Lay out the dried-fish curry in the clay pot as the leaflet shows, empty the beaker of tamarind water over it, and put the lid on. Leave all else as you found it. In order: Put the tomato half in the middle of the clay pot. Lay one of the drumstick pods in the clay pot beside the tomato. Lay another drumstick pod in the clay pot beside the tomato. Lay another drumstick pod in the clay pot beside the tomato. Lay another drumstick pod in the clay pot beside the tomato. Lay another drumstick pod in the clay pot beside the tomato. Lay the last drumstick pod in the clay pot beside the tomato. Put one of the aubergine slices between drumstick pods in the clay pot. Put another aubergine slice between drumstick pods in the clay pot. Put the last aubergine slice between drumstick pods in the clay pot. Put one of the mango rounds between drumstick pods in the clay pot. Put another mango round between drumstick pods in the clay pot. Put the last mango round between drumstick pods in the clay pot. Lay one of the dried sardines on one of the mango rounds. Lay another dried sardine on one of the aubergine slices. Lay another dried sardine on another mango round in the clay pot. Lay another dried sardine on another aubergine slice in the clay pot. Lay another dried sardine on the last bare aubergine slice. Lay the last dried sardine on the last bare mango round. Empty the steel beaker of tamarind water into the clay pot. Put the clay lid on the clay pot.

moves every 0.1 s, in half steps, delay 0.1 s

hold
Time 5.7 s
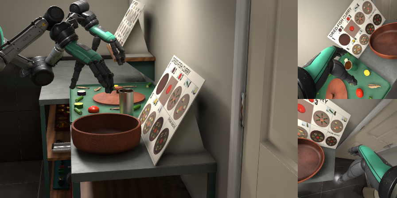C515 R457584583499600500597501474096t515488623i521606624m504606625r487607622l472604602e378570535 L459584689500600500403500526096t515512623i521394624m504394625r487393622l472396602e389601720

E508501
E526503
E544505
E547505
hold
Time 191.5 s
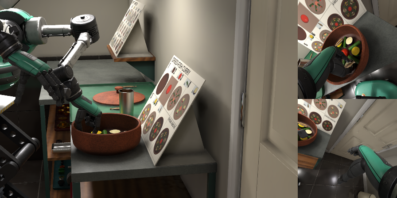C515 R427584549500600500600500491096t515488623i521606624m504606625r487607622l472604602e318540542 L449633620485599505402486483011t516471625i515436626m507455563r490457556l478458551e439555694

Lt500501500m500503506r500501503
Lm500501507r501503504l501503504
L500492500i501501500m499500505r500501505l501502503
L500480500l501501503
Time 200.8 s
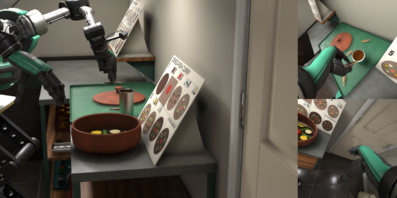C515 R427584549500600500600500491096t515488623i521606624m504606625r487607622l472604602e318540542 L465603690513599489483492402006t515468625i516439626m506455563r489457556l478458551e427537747

L490520357495512502500t502490498e543502379
L488526356496512501500e534510374
L488530354496510501500
L488530354496510501500
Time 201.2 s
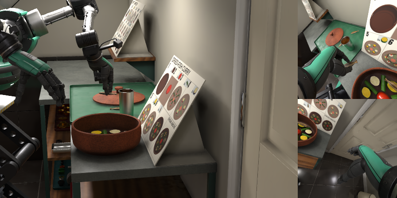C515 R427584550500600500600500491096t515488623i521606624m504606625r487607622l472604602e318540542 L463607661510599487475490404006t515468625i516439626m506455563r489457556l478458551e436535721

L490532355496510501500
L488534361494510498500e500558382
L489532370494508498500e494578392
L489526389496506501500e489584409
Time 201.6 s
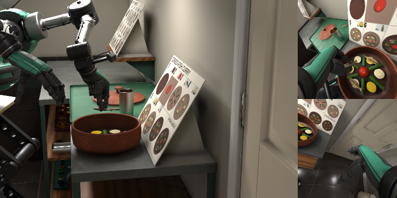C515 R427584549500600500600500491096t515488623i521606624m504606625r487607622l472604602e318540542 L461613632509598485469488406006t515468625i516439626m506455563r489457556l478458551e438543696

L492520413496504501500e484574429
L496514444e486552453
L498508474
hold
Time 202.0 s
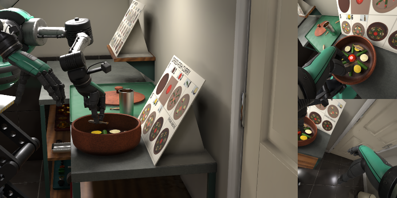C515 R427584549500600500600500491096t515488623i521606624m504606625r487607622l472604602e318539542 L459618614508598483467486407006t515468625i516439626m506455563r489457556l478458551e435558680

hold
hold
hold
L499520491e497522490
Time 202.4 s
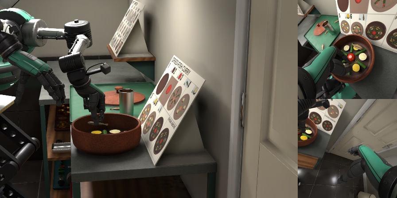C515 R427584549500600500600500491096t515488623i521606624m504606625r487607622l472604602e318539542 L459618614508598482466486407006t515468625i516439626m506455563r489457556l478458551e435558680

L499542483e491542482
L498556482e489548482
L498554489e491542489
L499546496e494538494
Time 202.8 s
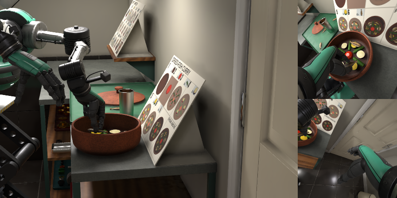C515 R427584549500600500600500491096t515488623i521606624m504606625r487607622l472604602e318539542 L459625611508598482467486407006t515468625i516439626m506455563r489457556l478458551e433565678

L498532499t501493498i501507498e494530498
L500518500t500498499i500502499
L500510500t500501500i500499500
Lt500501500i500499500
